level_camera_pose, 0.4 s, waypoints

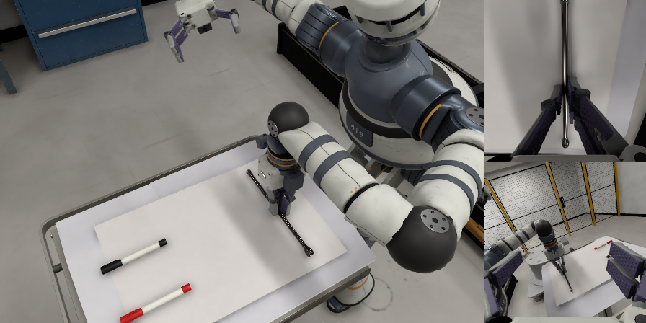R -74 465 754, 23 7 -97, -93 31 -20, 120. L 70 701 517, -2 100 -1, 87 2 49, 8. Camera 1512, 0 74 67, 100 1 0
R482616439523507403407531480120 L518675379498600499587502549008

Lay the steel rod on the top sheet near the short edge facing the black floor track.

L518675379498600499587502549019
